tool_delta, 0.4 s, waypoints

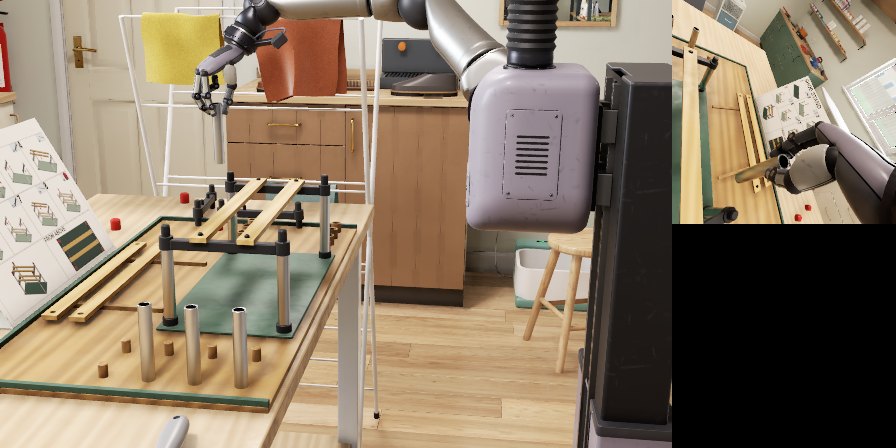R -213 251 1641, 0 100 0, -90 0 -44, 11, tips 13 26 104, 21 49 106, 5 51 105, -8 35 47. Base. Camera 556, 0 27 96, 100 0 0

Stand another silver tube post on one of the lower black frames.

R455463513500500500489t502513496i498492497m500495498r500499501 B500500500
